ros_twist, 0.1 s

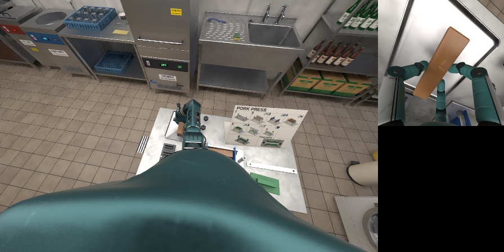R 546 133 51, 1 0 -100, 0 -100 0, 42, tips 0 -38 153, 22 13 149, -22 12 150. Base. Camera 94 11 866, 47 8 -88, 17 -99 0

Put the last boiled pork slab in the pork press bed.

twist: {linear: {x: -0.001, y: 0.001, z: 0.029}, angular: {x: 0.00, y: 0.00, z: 0.00}}
gripper: {position: 0.026}
thumb: {thumb_x: 0.000, thumb_y: 0.000, thumb_z: 0.000}
index: {index_x: 0.000, index_y: 0.000, index_z: 0.000}
middle: {middle_x: 0.000, middle_y: 0.000, middle_z: 0.000}
cmd_vel: {linear: {x: 0.000, y: 0.000}, angular: {z: 0.00}}
